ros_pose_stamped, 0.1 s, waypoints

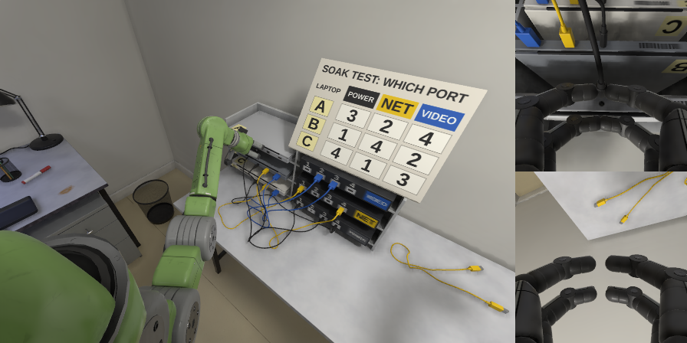R 506 -429 1101, 50 -35 -79, 57 82 0, 8, tips 18 -12 131, 18 12 131, -18 12 130, -18 -13 131. L 750 343 1027, 72 -21 -67, 28 96 0, 5, tips 18 10 131, 18 -11 131, -18 -5 130, -18 5 130. Base. Head 25 41. Camera 110 36 1537, 68 32 -66, 42 -91 0
right_pose: {position: {x: 0.5064, y: -0.4288, z: 1.1009}, orientation: {x: 0.285, y: 0.902, z: -0.097, w: 0.310}}
right_gripper: {position: 0.0085}
right_thumb: {thumb_x: 0.0184, thumb_y: -0.0122, thumb_z: 0.1309}
right_index: {index_x: 0.0184, index_y: 0.0122, index_z: 0.1309}
right_middle: {middle_x: -0.0184, middle_y: 0.0119, middle_z: 0.1304}
right_ring: {ring_x: -0.0184, ring_y: -0.0127, ring_z: 0.1311}
left_pose: {position: {x: 0.7504, y: 0.3428, z: 1.0266}, orientation: {x: 0.132, y: 0.903, z: -0.057, w: 0.404}}
left_gripper: {position: 0.0050}
left_thumb: {thumb_x: 0.0185, thumb_y: 0.0101, thumb_z: 0.1310}
left_index: {index_x: 0.0184, index_y: -0.0109, index_z: 0.1308}
left_middle: {middle_x: -0.0184, middle_y: -0.0053, middle_z: 0.1296}
left_ring: {ring_x: -0.0184, ring_y: 0.0049, ring_z: 0.1300}
base: {forward: 0.0000, left: 0.0000, turn_left: 0.000}
head: {pan: 0.434, tilt: 0.721}

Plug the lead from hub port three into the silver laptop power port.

right_pose: {position: {x: 0.5066, y: -0.4286, z: 1.1009}, orientation: {x: 0.289, y: 0.900, z: -0.097, w: 0.312}}
right_gripper: {position: 0.0086}
right_thumb: {thumb_x: 0.0184, thumb_y: -0.0122, thumb_z: 0.1310}
right_index: {index_x: 0.0184, index_y: 0.0117, index_z: 0.1301}
right_middle: {middle_x: -0.0184, middle_y: 0.0115, middle_z: 0.1301}
right_ring: {ring_x: -0.0184, ring_y: -0.0127, ring_z: 0.1312}
left_pose: {position: {x: 0.7541, y: 0.3426, z: 1.0332}, orientation: {x: 0.131, y: 0.903, z: -0.057, w: 0.404}}
left_gripper: {position: 0.0000}
left_thumb: {thumb_x: 0.0184, thumb_y: 0.0019, thumb_z: 0.1258}
left_index: {index_x: 0.0174, index_y: 0.0039, index_z: 0.1208}
left_middle: {middle_x: -0.0184, middle_y: 0.0067, middle_z: 0.1224}
left_ring: {ring_x: -0.0184, ring_y: -0.0073, ring_z: 0.1217}
head: {pan: 0.420, tilt: 0.723}
